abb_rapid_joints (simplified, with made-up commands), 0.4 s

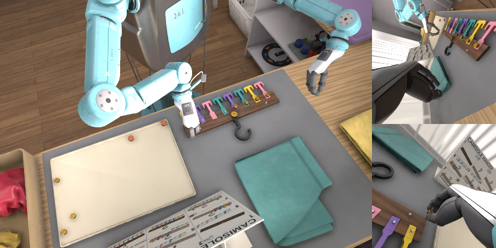R joints 79 53 -116 135 24 -95 132, 360 -257 63, 0 0 -100, 80 -60 0, 7, tips 15 35 124, 24 57 126, 6 59 125. L joints 65 15 -38 50 85 -74 -106, 634 96 147, 44 -26 -86, 34 93 -10, 10, tips 15 -34 124, 21 -59 125, 4 -59 125. Torso joints 319. Base. Camera 651 -587 880, -34 35 -87, 77 63 -5
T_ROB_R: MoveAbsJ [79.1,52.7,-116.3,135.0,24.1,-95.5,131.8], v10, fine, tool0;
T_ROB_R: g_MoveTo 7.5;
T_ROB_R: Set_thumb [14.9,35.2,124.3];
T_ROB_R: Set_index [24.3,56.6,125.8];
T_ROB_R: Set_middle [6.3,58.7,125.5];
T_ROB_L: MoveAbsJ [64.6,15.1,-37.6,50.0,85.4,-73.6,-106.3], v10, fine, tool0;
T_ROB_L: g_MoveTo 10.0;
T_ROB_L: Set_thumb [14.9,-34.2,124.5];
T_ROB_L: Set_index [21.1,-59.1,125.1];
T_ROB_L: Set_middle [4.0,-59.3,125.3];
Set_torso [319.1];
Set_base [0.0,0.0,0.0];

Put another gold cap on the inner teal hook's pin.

T_ROB_R: MoveAbsJ [77.8,36.0,-112.3,127.0,32.5,-102.4,138.9], v200, fine, tool0;
T_ROB_R: g_MoveTo 0.0;
T_ROB_R: Set_thumb [15.9,43.1,122.2];
T_ROB_R: Set_index [23.2,52.3,124.4];
T_ROB_R: Set_middle [6.2,54.6,123.9];
T_ROB_L: MoveAbsJ [64.6,15.0,-37.6,49.7,85.4,-73.6,-106.5], v10, fine, tool0;
T_ROB_L: g_MoveTo 10.5;
T_ROB_L: Set_thumb [14.7,-34.1,124.2];
T_ROB_L: Set_index [21.2,-59.3,125.2];
T_ROB_L: Set_middle [4.0,-59.1,125.0];
Set_base [0.1,0.0,0.0];
